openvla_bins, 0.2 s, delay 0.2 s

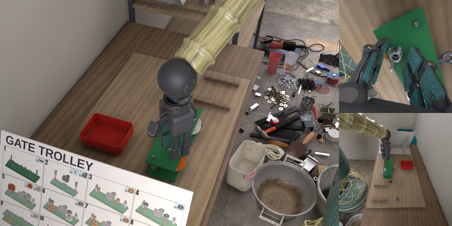R 15 86 994, -1 70 72, -47 -63 61, 37. Camera 875, 1 -70 -72

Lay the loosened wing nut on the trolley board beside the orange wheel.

128 129 129 128 129 130 71
